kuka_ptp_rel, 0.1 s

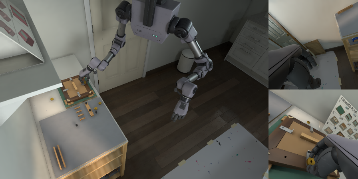R joints -19 13 99 -21 -57 63, 356 -417 63, 3 -1 -100, 68 -74 2, 17, tips 15 30 124, 22 63 125, 5 62 125, -12 42 56, -28 39 51. L joints -20 42 122 25 -59 24, 401 401 202, 1 -1 -100, -100 1 -1, 34, tips 15 -23 124, 23 -71 125, 5 -71 125, -11 -40 66, -27 -38 60. Torso joints 709. Base. Camera 1126 389 1142, -63 -26 -73, -46 88 8

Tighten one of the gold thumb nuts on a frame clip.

R: PTP_REL {A1 3.33, A2 -2.02, A3 -2.89, A4 -3.31, A5 -7.20, A6 9.15}
R: GRIP(2.5)
L: PTP_REL {A1 -0.06, A2 -0.01, A3 0.03, A4 -0.03, A5 0.01, A6 0.02}
L: GRIP(34.0)
